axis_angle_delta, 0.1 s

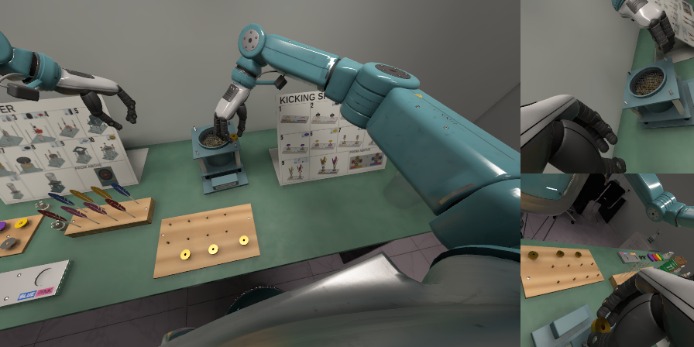R 554 -80 195, 0 0 -100, -38 93 0, 20, tips 16 28 124, 21 63 125, 4 63 125. L 634 189 253, 0 0 -100, -59 80 0, 19, tips 15 -30 125, 21 -64 126, 4 -64 125. Base. Head -19 53. Camera 155 -24 533, 57 -20 -80, -33 -95 0

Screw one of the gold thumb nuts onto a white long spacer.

right position: 0.7 -0.2 -0.7; rotation: -0.56 -0.79 -0.25 0.3; gripper: 0.5; thumb: 0.0 0.6 -0.2; index: 0.0 -0.5 -0.1; middle: 0.0 -0.2 -0.1
left position: 0.0 0.0 0.0; rotation: -0.97 -0.07 -0.24 0.1; gripper: 1.9; thumb: 0.0 0.0 0.0; index: 0.0 0.0 0.0; middle: 0.0 0.0 0.0
base: 0.0 0.0 0.0
head: 0.1 0.0
